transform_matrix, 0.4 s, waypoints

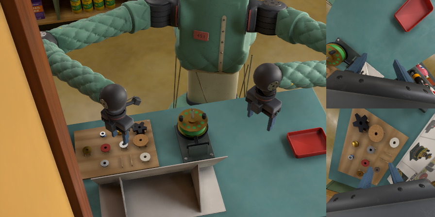R 768 -266 132, 0 0 -100, 50 86 0, 44. L 689 212 203, 0 0 -100, 62 79 0, 75. Camera 1808 104 1514, -65 -13 -75, -16 99 -4
right matrix: -0.864 0.503 -0.001 0.768 0.503 0.864 0.000 -0.266 0.001 0.000 -1.000 0.132; gripper: 0.044
left matrix: -0.787 0.617 -0.003 0.689 0.617 0.787 -0.002 0.212 0.001 -0.003 -1.000 0.203; gripper: 0.075

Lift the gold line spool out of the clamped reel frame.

right matrix: -0.864 0.503 0.001 0.696 0.503 0.864 0.000 -0.148 -0.001 0.000 -1.000 0.189; gripper: 0.048
left matrix: -0.788 0.616 -0.002 0.689 0.616 0.788 -0.002 0.213 0.000 -0.002 -1.000 0.203
